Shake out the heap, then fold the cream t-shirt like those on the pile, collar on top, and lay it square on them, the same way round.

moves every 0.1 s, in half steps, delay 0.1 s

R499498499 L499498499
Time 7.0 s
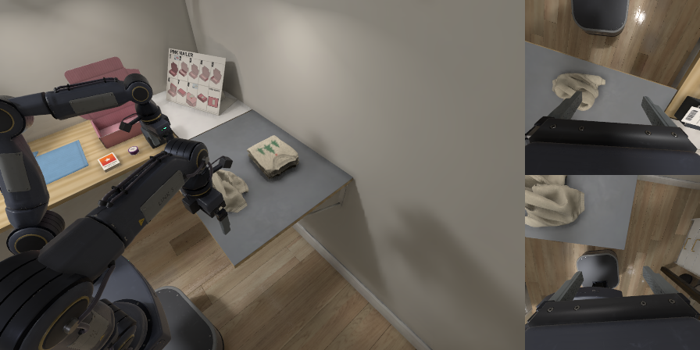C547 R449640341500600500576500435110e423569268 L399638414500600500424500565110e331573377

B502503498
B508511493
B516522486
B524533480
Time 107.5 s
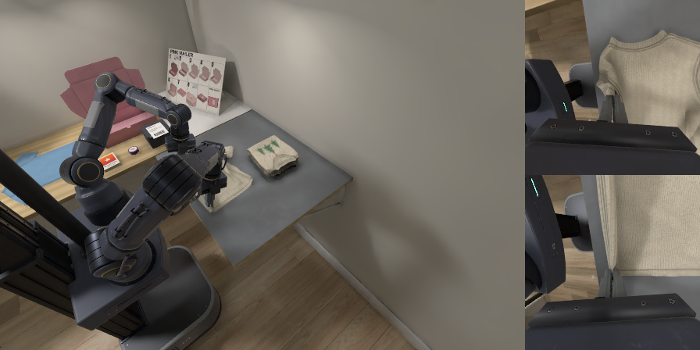C547 R431686388476595481576531558002e442591331 L395678441474596495587526542003e340607475

R508506506491500511500 L522518518493524510500
R510506507493500510500 L521522516491522511500
R507508507493500510500 L519526515491520511500
R506510506494500508500 L518528513493518510500
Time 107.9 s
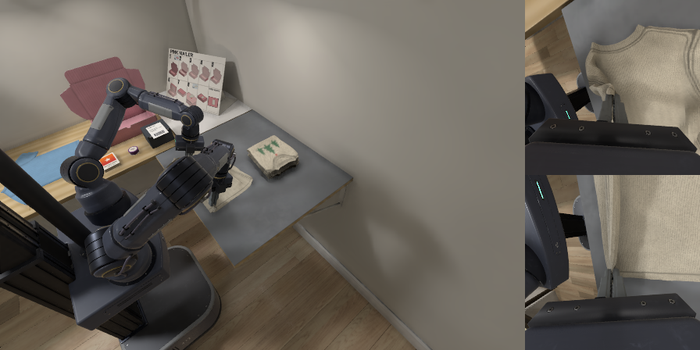C547 R433687390468592476573540556002e445596335 L400682445466594494590535525003e348613476

R504510504494500508500 L515528510494516508500
R504508504496500507500 L511522509496512504500
R503504503 L506516506497508503500
R500502500499500501500
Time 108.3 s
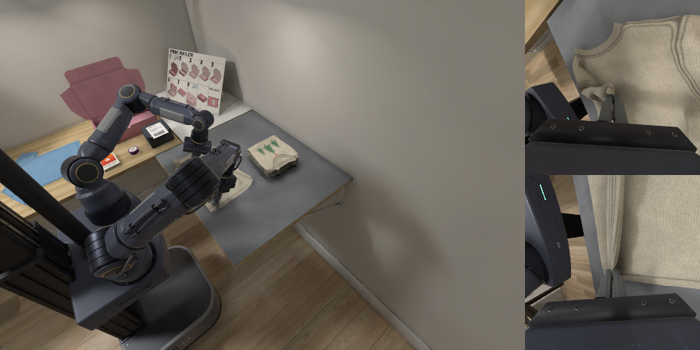C547 R434690391463588472570547554002e448600339 L404688447459591494590541514003e354619476

L500502500499502501500
hold
hold
R497500497497500503500 L496500493500500506500e510490490
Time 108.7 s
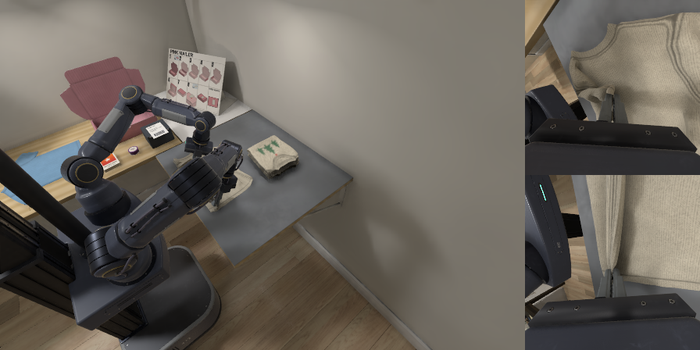C547 R434690391462588471570547553002e448601340 L404689448458591493590542511003e355621476

R497500497496500504500 L495500489500500511500e522492485
R496500496496500507500 L496500487498500513500e526496484
R494500494496500507500 L495502489497500514500e524500485
R494500494496500507500 L492502488497500514500e524500485
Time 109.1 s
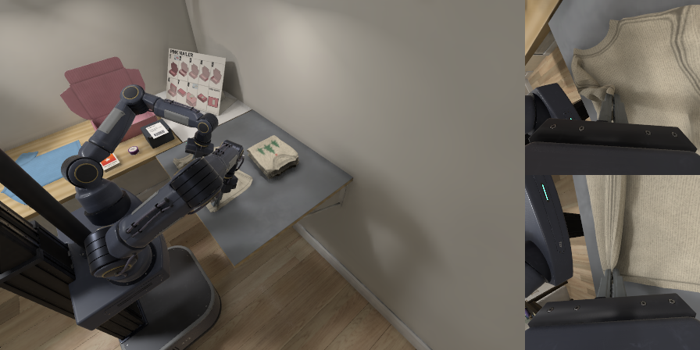C547 R434690391460586469569551552002e449602340 L403690446453588493587548511003e358619473

R496500496494500506500 L493500487497500514500e523502486
Le516500491
R497500497
hold
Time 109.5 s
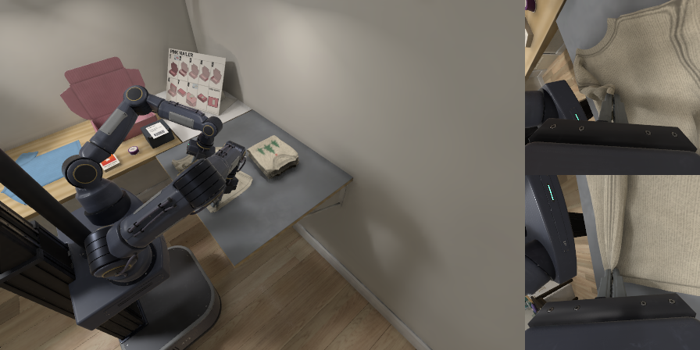C547 R433690390456583466566555551002e450604342 L403690444445583491583556510003e363619471

R499500499
R499500499500500500515 L499500499500500500514
R497498500500500500508 L499500499500500500508
R499496501500500500519 L499498499500500500519e504492493
R501494501 L500496500e506486489
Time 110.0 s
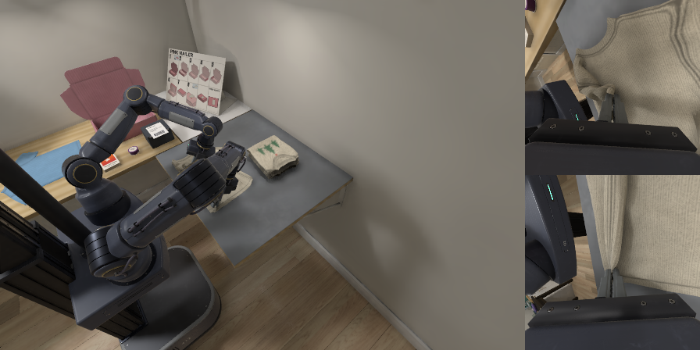C547 R433690390457584466567555551002e450604342 L403690444445583491583555510003e363619471

R506494503 L506494500e509486486
R510498507 L513496502e513490485
R515500513 L518496502e520496484
R519502515 L525498503
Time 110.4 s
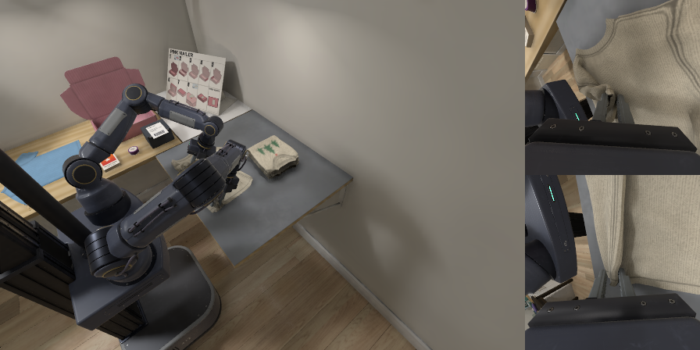C547 R434690391457584466567555551021e450604342 L404689444445583491583556510022e364616468

R522500515 L528500504
R524500516 L531500504
R524496519 L531500504e529504478
R525492520 L530494505e529496472
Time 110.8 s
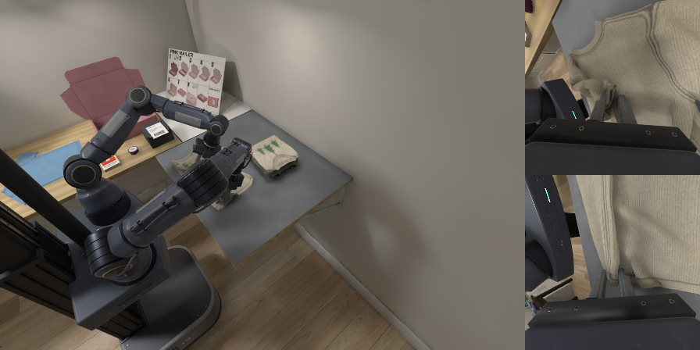C547 R439690394456583466566555550021e451607345 L410689445445583490583556510022e369617466

R526486519 L531486504
R526478519 L531478504
R525470520500500500506 L530470505500500500505e525496474
R522458520 L527456505e524480464
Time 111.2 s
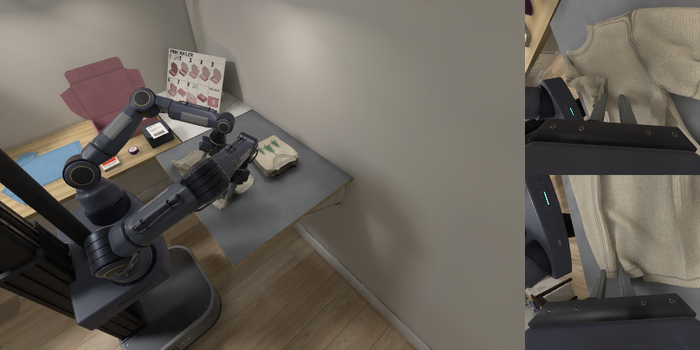C547 R445687399456583466566555550021e451609348 L417687446445583491582556510022e374617461

R519450517500500500511 L525446503500500500511e521476461
R518448513 L523444503e518480464
R514454509 L520454503e516486468
R507470504 L510470502
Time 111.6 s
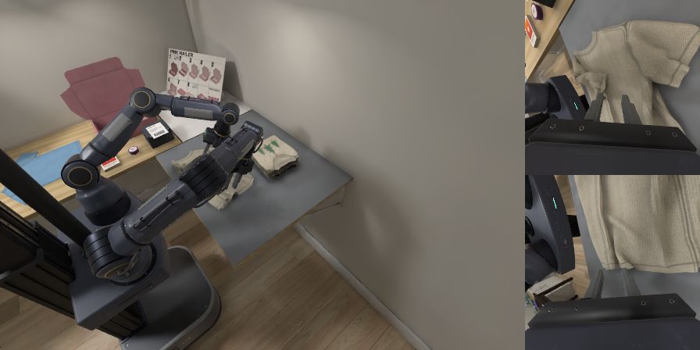C547 R450678403456583466566555550032e450608351 L423677448445583490582556510033e378612453

L503488500
hold
hold
R492502494504500496497 L490498504503498494500
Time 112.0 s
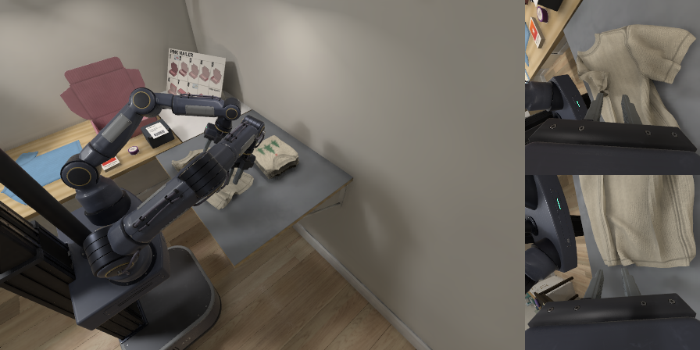C547 R451674403456583466566555550032e449607352 L424674448445583490582556510033e379611451

R485506490509500489490 L483498508505496487500
R478510482513500482500 L473496512506494480500
R474514478516500479481 L467498512508492476500
R472520477518500478500 L463500513511488473500
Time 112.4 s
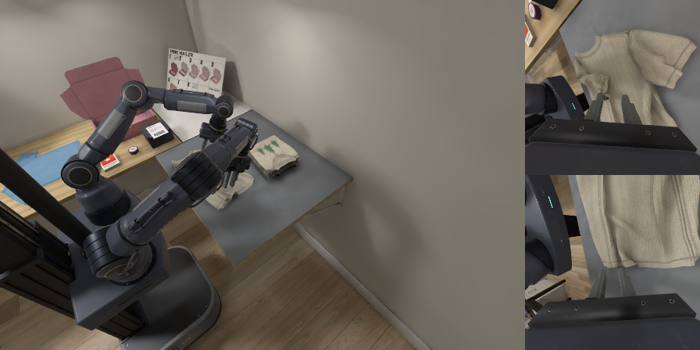C547 R448676401464589472571546554015e448602347 L421674450453588492587547514033e373606454

R474526478519500474496e482464449 L461500512511488471500
R474530481519500474500 L462502509509488469500
R475534482519500476500 L462506506506488469500
R478534485516500479500 L465514503505488470500
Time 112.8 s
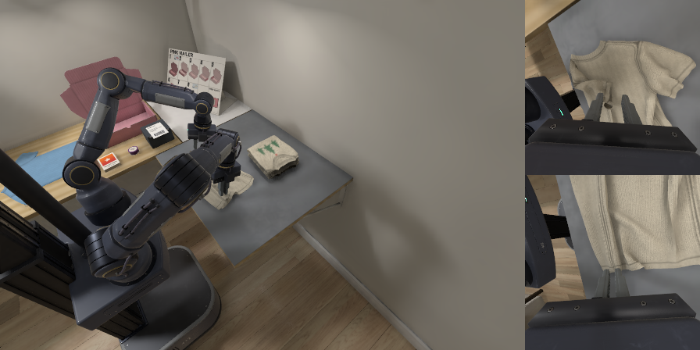C547 R442682397480597485577525559009e444594336 L413674452474596496593527525033e356595458

R482534487513500482500 L469520499505488476500
R486528488510500488500 L475518497502492482500
R490518493507500493503 L482512498502494487500
R496510498504500496503
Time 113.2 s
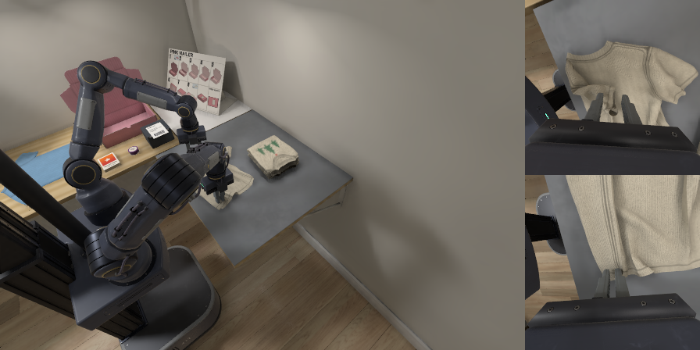C547 R439689394491599493579511560009e441590331 L407678452489599497594511532033e343588458

R499502499501500499503 L496502498
R499498499500500500503
R499498499500500500503
R499500499500500500495
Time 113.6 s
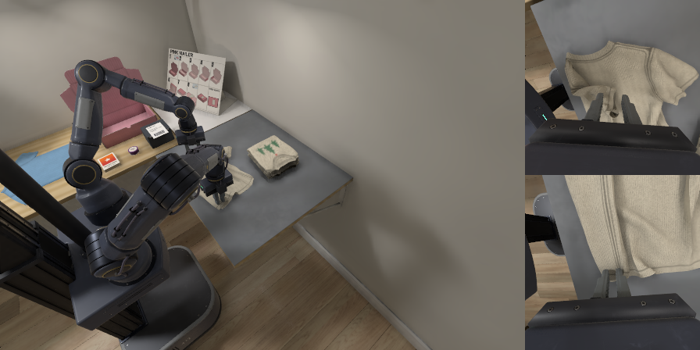C547 R439690394492600494579510560012e440590331 L407679452491600497594509533033e341587458

hold
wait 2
R499500499
R499504499
R499508499
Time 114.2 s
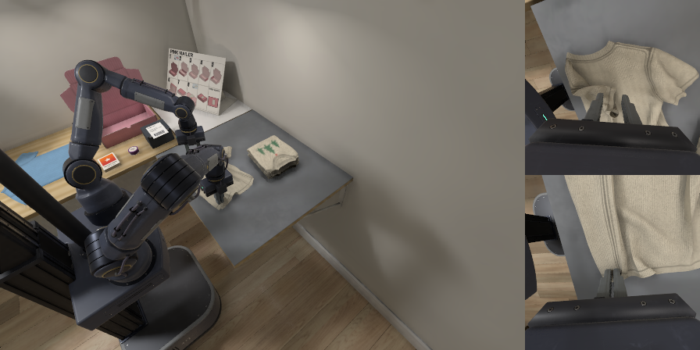C547 R439690394492600494579510560004e440590331 L407679452491600497594510533033e341587458

R500510500
R500510500499500499497
R500508500
R499508499
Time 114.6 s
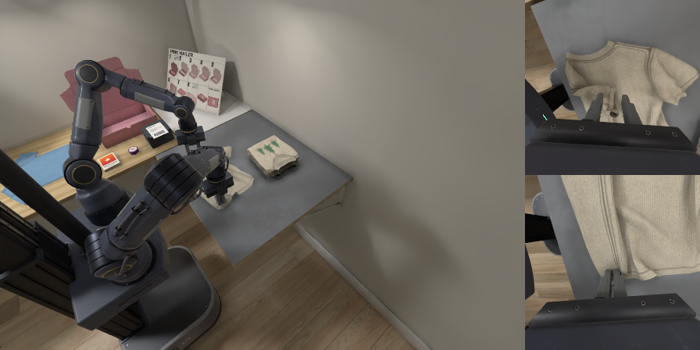C547 R439692394493600494579510560004e441591332 L407679452491600497594510533033e341587458

R499498499500500500509
hold
hold
hold
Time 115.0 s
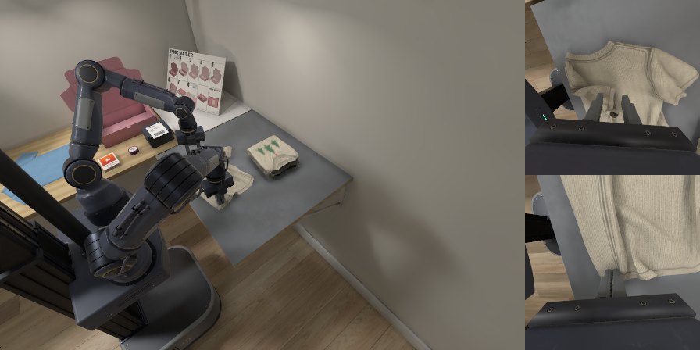C547 R439692394493600494579510560002e441591332 L407679452491600497594510533033e341587458

hold
hold
hold
R499500499501500499500
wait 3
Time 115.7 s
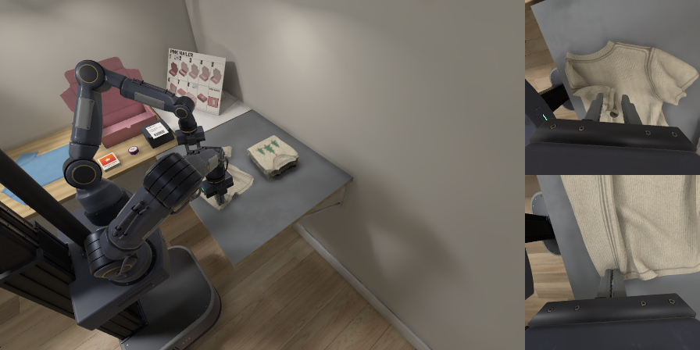C547 R439692394493600494579509560002e441590332 L407679452491600497594510533033e341587458

R497502497
R493502496
R487500493
R486500491
R485500490
